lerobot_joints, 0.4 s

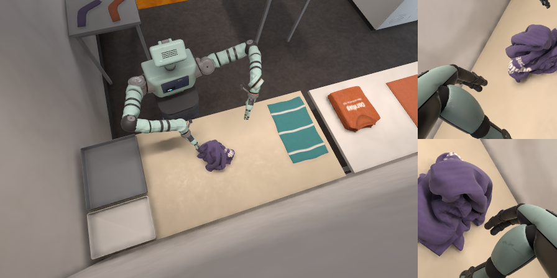R joints 111 47 -104 115 -141 63 -107, 488 -29 145, 0 0 -100, 94 33 0, 66, tips 13 0 104, 18 78 105, 4 79 106. L joints 51 106 -32 112 129 -65 14, 458 356 284, 0 -1 -100, -86 51 0, 81, tips 13 10 103, 18 -89 104, 3 -89 105. Torso joints 230. Base. Camera 911 -134 1430, -30 16 -94, 39 92 3
{"right_j1.pos": 110.9, "right_j2.pos": 47.0, "right_j3.pos": -103.6, "right_j4.pos": 115.2, "right_j5.pos": -141.1, "right_j6.pos": 62.9, "right_j7.pos": -107.2, "right_grip.pos": 82, "right_thumb_x.pos": 12.6, "right_thumb_y.pos": -0.3, "right_thumb_z.pos": 104.4, "right_index_x.pos": 17.7, "right_index_y.pos": 78.4, "right_index_z.pos": 105.4, "right_middle_x.pos": 3.5, "right_middle_y.pos": 79.0, "right_middle_z.pos": 105.6, "left_j1.pos": 51.0, "left_j2.pos": 106.4, "left_j3.pos": -32.2, "left_j4.pos": 112.5, "left_j5.pos": 129.4, "left_j6.pos": -65.2, "left_j7.pos": 13.7, "left_grip.pos": 100, "left_thumb_x.pos": 12.7, "left_thumb_y.pos": 10.3, "left_thumb_z.pos": 103.3, "left_index_x.pos": 17.8, "left_index_y.pos": -89.0, "left_index_z.pos": 104.3, "left_middle_x.pos": 3.4, "left_middle_y.pos": -89.5, "left_middle_z.pos": 105.3, "t1.pos": 229.6, "forward.pos": 0.0, "left.pos": 0.0, "turn_left.pos": 0.0}

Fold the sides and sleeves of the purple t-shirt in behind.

{"right_j1.pos": 107.4, "right_j2.pos": 40.7, "right_j3.pos": -104.7, "right_j4.pos": 110.8, "right_j5.pos": -146.6, "right_j6.pos": 67.5, "right_j7.pos": -100.0, "right_grip.pos": 74, "right_thumb_x.pos": 12.6, "right_thumb_y.pos": 4.8, "right_thumb_z.pos": 105.4, "right_index_x.pos": 17.7, "right_index_y.pos": 75.4, "right_index_z.pos": 105.4, "right_middle_x.pos": 3.5, "right_middle_y.pos": 78.0, "right_middle_z.pos": 105.6, "left_j1.pos": 51.0, "left_j2.pos": 106.2, "left_j3.pos": -32.3, "left_j4.pos": 112.3, "left_j5.pos": 129.4, "left_j6.pos": -65.2, "left_j7.pos": 13.6, "left_grip.pos": 100, "left_thumb_x.pos": 12.7, "left_thumb_y.pos": 10.3, "left_thumb_z.pos": 103.3, "left_index_x.pos": 17.8, "left_index_y.pos": -89.0, "left_index_z.pos": 104.3, "left_middle_x.pos": 3.4, "left_middle_y.pos": -89.5, "left_middle_z.pos": 105.3, "t1.pos": 229.5, "forward.pos": 0.0, "left.pos": 0.0, "turn_left.pos": 0.0}
